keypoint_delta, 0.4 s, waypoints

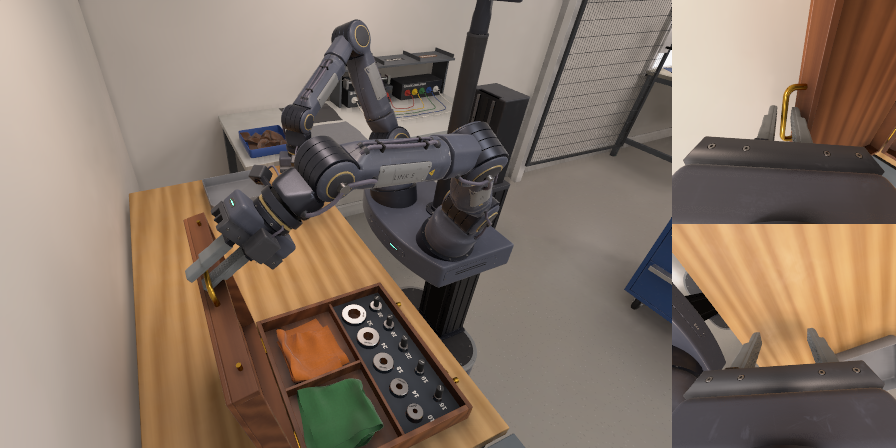R -94 625 1002, 0 100 0, -100 0 -7, 66. L -174 381 385, -75 58 -33, 52 82 24, 19. Base. Camera 772, 1 60 80, 100 -2 0

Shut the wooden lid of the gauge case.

R500500500499500501500500500 L498502500498495499503502501 B500501500
